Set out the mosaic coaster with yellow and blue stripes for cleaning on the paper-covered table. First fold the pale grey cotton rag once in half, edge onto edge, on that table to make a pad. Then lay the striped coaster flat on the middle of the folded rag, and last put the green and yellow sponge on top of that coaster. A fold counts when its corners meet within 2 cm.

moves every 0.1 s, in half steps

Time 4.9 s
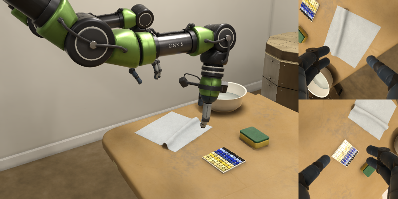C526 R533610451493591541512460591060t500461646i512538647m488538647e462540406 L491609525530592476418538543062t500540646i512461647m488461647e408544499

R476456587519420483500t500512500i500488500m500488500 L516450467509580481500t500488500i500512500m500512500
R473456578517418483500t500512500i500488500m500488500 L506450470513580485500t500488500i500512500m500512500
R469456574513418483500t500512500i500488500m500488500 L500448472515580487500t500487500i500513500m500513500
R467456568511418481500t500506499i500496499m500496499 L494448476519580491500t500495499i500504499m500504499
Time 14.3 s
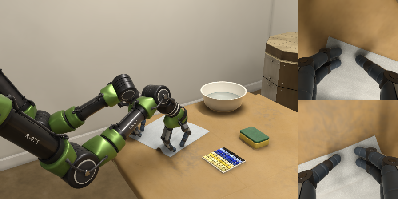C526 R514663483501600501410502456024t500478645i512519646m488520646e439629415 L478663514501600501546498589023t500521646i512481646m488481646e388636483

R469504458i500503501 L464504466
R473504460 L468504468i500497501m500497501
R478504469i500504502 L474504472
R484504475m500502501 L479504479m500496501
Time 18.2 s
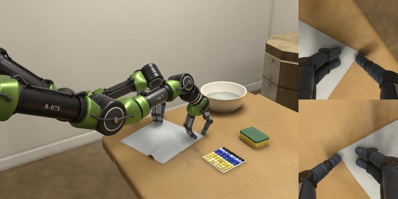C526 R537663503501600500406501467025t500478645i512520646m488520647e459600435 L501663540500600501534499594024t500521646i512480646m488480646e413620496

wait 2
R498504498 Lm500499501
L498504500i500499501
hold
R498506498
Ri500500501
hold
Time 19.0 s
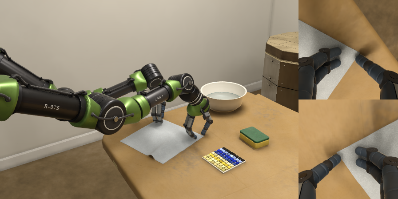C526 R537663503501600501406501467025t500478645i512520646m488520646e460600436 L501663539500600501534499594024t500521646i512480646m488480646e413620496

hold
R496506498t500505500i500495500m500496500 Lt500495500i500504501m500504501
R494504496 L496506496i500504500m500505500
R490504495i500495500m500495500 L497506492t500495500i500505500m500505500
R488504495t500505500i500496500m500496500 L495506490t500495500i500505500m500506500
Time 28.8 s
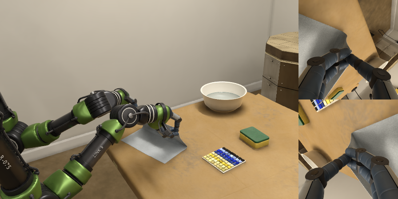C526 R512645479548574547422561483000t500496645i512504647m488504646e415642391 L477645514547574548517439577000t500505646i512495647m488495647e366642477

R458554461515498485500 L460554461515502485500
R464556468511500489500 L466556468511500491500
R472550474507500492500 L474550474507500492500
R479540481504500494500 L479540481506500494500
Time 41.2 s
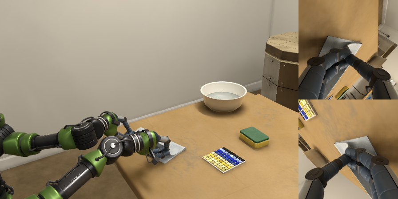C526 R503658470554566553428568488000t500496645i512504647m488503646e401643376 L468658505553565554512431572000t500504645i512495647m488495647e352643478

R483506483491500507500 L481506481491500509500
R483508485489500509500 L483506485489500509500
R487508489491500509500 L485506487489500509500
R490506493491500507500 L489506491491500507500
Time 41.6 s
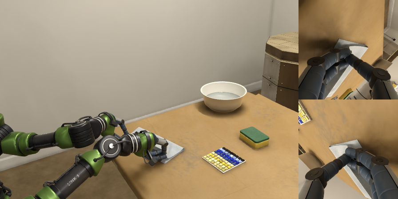C526 R500660468550571549425564485000t500496645i512504647m488503646e400643375 L465660502549571550515436576000t500504645i512495647m488495647e351643478

R494504496496500506500 Li500524486
R496500498
hold
hold
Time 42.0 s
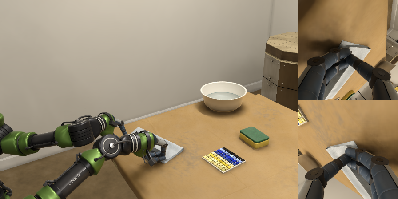C526 R499660467548573548423562483000t500496645i512504647m488503646e400643375 L464660502548573548517438577000t500504645i512495647m488495647e351643478

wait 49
R500498500t500525483i500479488m500480488 Lt500473482i500522487m500523487
R502496502t500511492i500492494m500492494 L500496502t500487491i500509493m500510493
R502494502t500491499i500510499m500510499 Lt500509498i500491498m500492498
R502492500t500481501i500515500m500519501 L500494502t500518500i500485499m500485499
R498490498t500478502i500520501m500521502 L498490500t500522502i500481501m500482501
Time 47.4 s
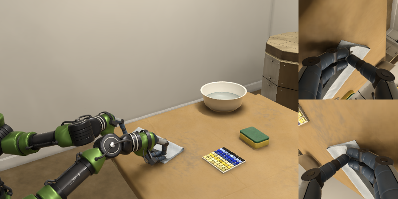C526 R500660467548573548423562483003t500489644i512510645m488510645e401643376 L464660502548573548517438577003t500510644i512490645m488490645e351643478

R494486496t500485502m500515501 L496486496t500516502m500486501
R489482491498500500500t500494500i500508500m500506500 L491482491500500502500t500506501i500493501m500493501
R485478487496500504500t500499500i500502500m500501500 L485478485496500504500i500499500m500498500
R483468485491500509500t500501500 L481470483491500509500
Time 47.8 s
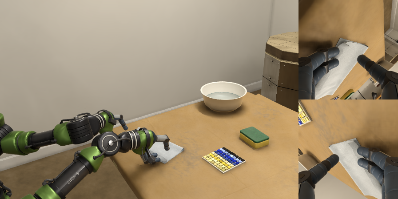C526 R499657466548574548423562483032t500475645i512524646m488524646e400643375 L464658501548573548517438577031t500525646i512476647m488477647e351643478

R483460483485500515500i500499500 L481462481485500515500
R487454487479500521500 L487454487479500521500
R490454493476500525500 L492454493476500525500
R494466498481500519500 L496466498481500519500
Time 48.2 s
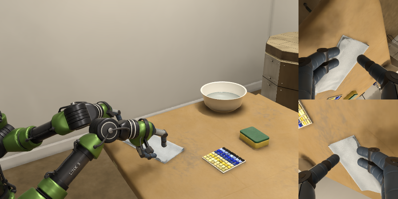C526 R496651464541582540418552478030t500476645i512523646m488523647e404643379 L461651498541582541522448582030t500524646i512477646m488477647e356643477

L498482498
hold
hold
hold
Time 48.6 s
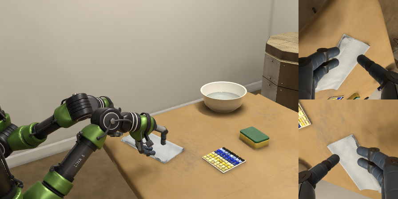C526 R496648463536587535414545475030t500476645i512523646m488523647e407643382 L460648498535587535525455586030t500524646i512477646m488477647e359643477

L498498500
hold
hold
R498500500
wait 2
R509516509487498513500 L507516510487500513500
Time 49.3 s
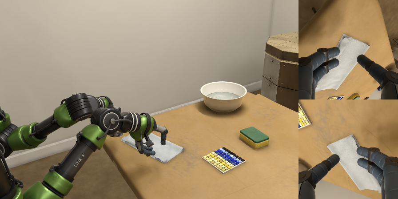C526 R496648463536587535414545475030t500476645i512523646m488523647e407643382 L460648498535587536525455585030t500524646i512477646m488477647e359643477

R519532517474498526500 L517532519474500526500
R527542524461498540500 L526544528461500540500
R525544524455500545500 L526546526455500545500
R519540519455500547500 L523540522453500545500
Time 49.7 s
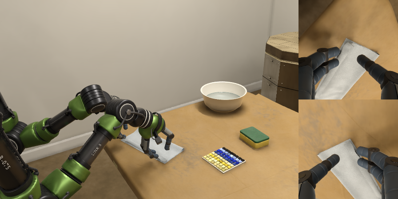C526 R499656466517597517408522468030t500476645i512523646m488523647e419641394 L464655501517597518532478592030t500524646i512477646m488477647e371641477

R513532515457500543500 L515532515457500543500
R506524506466500534500 L507524509466500534500
R498516500476500523500 L498514500478500523500
R489508491 L489508491489500511500
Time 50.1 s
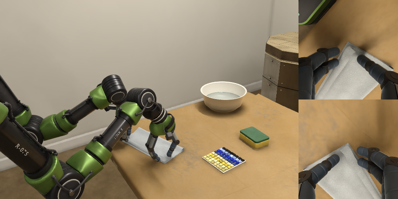C526 R501661468495600495406494466030t500476645i512523646m488523647e430635406 L465661503495600495534506594030t500524646i512477646m488477647e383638480

R483502483 L481502485
R479500479 L477502480
R477500476 L475500480
R479500479 L475500480
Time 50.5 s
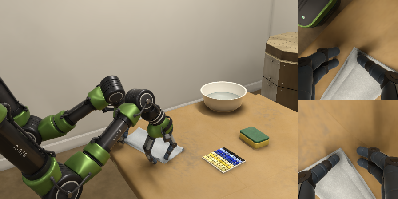C526 R497661465494600493406492466030t500476645i512523646m488523647e428636405 L462661500493600494534508594030t500524646i512477646m488477647e381639480

R479500479 L477500482
R481500479 L477502482
R483500481 L481500485
R489502485 L485502489
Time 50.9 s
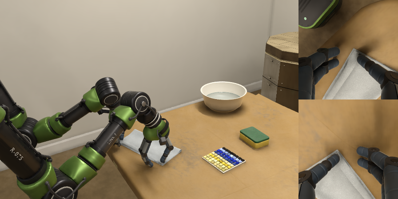C526 R495662461494600493406492466030t500476645i512523646m488523647e425638401 L459662497493600494534508594030t500524646i512477646m488477647e378640479

R495502492 L490502493
R496506496 L496504498
R498506498 L498506500
R498506500
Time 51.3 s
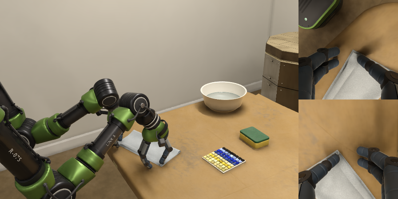C526 R494662460494600494406492466030t500476645i512523646m488523647e425638400 L457662496493600494534508594030t500524646i512477646m488477647e377640479

R498504500 L498502500
R496494498502500498500 L498492498502500498500
R496480498506500496500 L498480498504500494500
R498462500513500489500 L498462498513500487500
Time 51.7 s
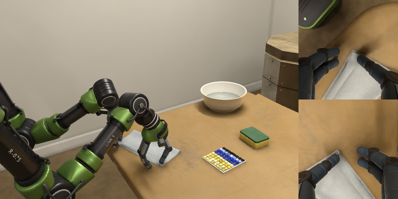C526 R494661460495600495406494466030t500476645i512523646m488523647e424639400 L457661496494600495534507594030t500524646i512477646m488477647e376640479

R500450502517500481500 L498450498519500481500
R502446504522500477500 L500446500524500477500
R504450504522500477500 L502450502522500477500
R504464504517500483500 L502464502515500483500
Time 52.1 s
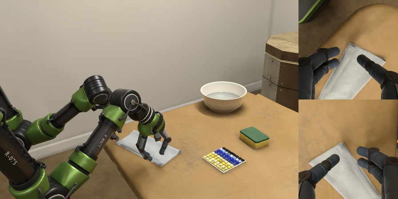C526 R494653461507600507406509466030t500476645i512523646m488523647e421640397 L458653497506600507534491594030t500524646i512477646m488477647e373641477

hold
hold
hold
hold
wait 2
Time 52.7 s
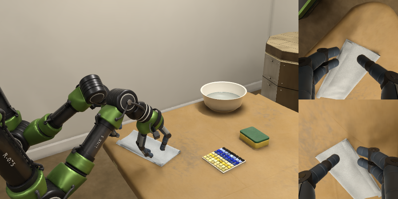C526 R495651461511599511407514467030t500476645i512523646m488523647e420640396 L458650497510599511533487593030t500524646i512477646m488477647e372641477

R493500508496494502500 L502500498500516502500
R487502517494490506500 L506502496498532506500
R480506531491484507500 L512506495495548510500
R473510540489482509500 L516510493493556514500
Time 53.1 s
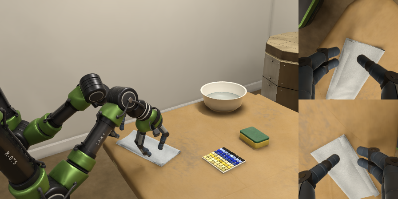C526 R493651465507599507409509460030t500476645i512523646m488523647e421640398 L460651496508599507551490585030t500524646i512477646m488477647e372641477

R467516548489482509500 L521516491493560514500
R465520550489482509500 L521522491493558512500
R467526544491484509500 L519528491493550510500
R474528536491488507500 L514530493493538508500
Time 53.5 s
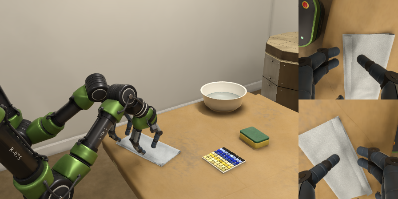C526 R487655473501600501413501451030t500476645i512523646m488523647e423638402 L463656495501600501577498564030t500524646i512477646m488477647e373641478

R484528523491494507500 L510528497491524507500
R493526512489498509500 L506524500489510509500
R498522504491500509500 L502520502489502509500
R498518500491500509500 L500518500491500507500
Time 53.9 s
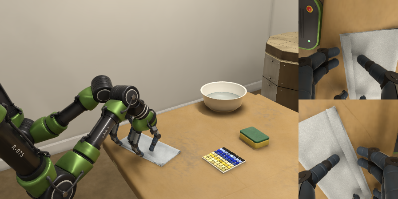C526 R485660475496600495414494449030t500476645i512523646m488523647e424637405 L464660495496600496581506558030t500524646i512477646m488477647e375641479

R496514496 L496514498
R496506494 L494508496498500502500
R494504494 L492504493
R493500491 L493502491
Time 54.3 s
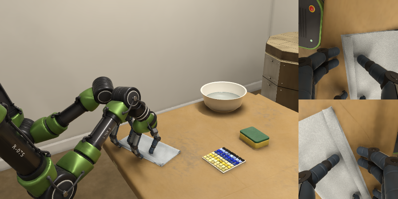C526 R485662474494600493414491449030t500476645i512523646m488523647e424637406 L464662494494600494581508558030t500524646i512477646m488477647e375641479

R491500491 L491500489
R491498489 L491498489
R491494489 L491494489
R491492491 L491492491
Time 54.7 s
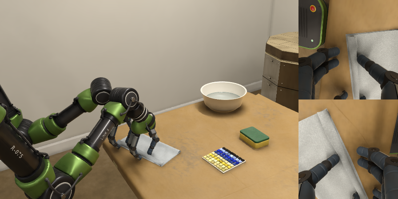C526 R483661473494600494414491449030t500476645i512523646m488523647e423638404 L462661492494600494581508558030t500524646i512477646m488477647e373641479

R491488491 L491488491
R491488489 L491488489
R489488487 L489488487
R487490485 L487490485
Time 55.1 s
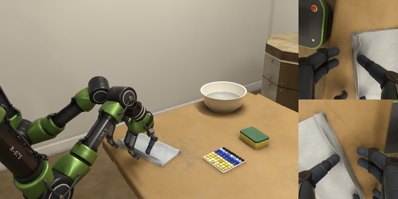C526 R482660471494600494414492449030t500476645i512523646m488523647e422638403 L461660491494600494581508558030t500524646i512477646m488477647e373641479

R485494485 L485494485
R483498483 L483498483
R485504483 L483504483
R485508485 L485508485
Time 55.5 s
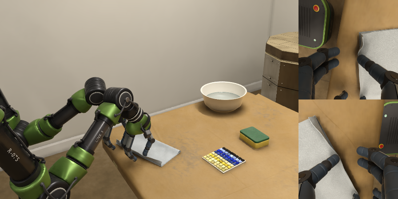C526 R479659468494600494414492449030t500476645i512523646m488523647e421639401 L458660488494600494581508558030t500524646i512477646m488477647e370641478

R491508489 L491508489
R492508493 L494508494
hold
hold
